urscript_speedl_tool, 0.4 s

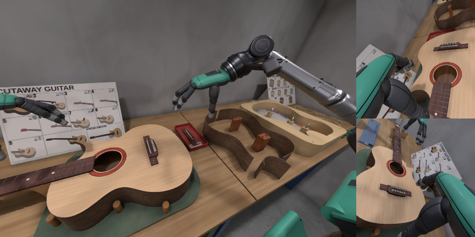R 62 175 328, -20 98 -1, -98 -20 -4, 96, tips 15 -12 123, 21 105 124, 4 106 125, -13 107 122, -28 104 102. L -328 206 215, 27 96 7, -50 20 -84, 96, tips 15 12 123, 21 -106 124, 4 -106 125, -13 -107 122, -28 -104 102. Base. Camera 1307, 3 53 85, 100 -6 0

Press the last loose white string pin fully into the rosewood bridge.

halt
